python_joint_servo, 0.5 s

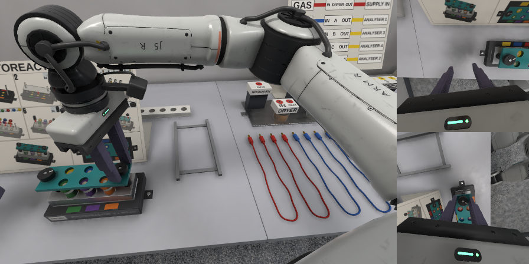R joints 100 9 -87 86 -80 95 -156, 435 17 124, 0 0 -100, -81 59 0, 37. L joints 99 51 -90 92 -84 96 -149, 496 290 109, 0 0 -100, -17 -98 0, 60. Torso joints 254. Base. Head -25 43. Camera 145 -35 449, 67 -31 -68, -42 -91 0
right.servo_j([1.746, 0.157, -1.521, 1.509, -1.404, 1.660, -2.719])
right.gripper.move(0.037)
left.servo_j([1.725, 0.897, -1.573, 1.607, -1.471, 1.681, -2.599])
left.gripper.move(0.060)
torso.move(0.254)
base.move(0.000, 0.000, 0.000)
head.move(-0.435, 0.743)

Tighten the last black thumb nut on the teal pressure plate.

right.servo_j([1.767, 0.159, -1.547, 1.509, -1.379, 1.638, -2.031])
right.gripper.move(0.016)
